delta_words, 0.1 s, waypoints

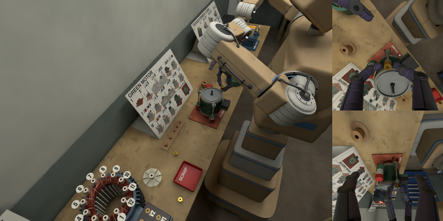R 255 682 845, -30 84 -45, 83 0 -56, 126, tips 0 -75 146, 0 74 147. L 233 691 737, 0 100 0, 37 0 -93, 25, tips 0 21 146, 0 -21 147. Base. Camera 862, -7 76 65, 100 9 0

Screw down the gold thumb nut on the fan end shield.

R near 1 close 1t500500500i500499500 L right 0 cw 1 close 8t500496500i500505500 B500500500
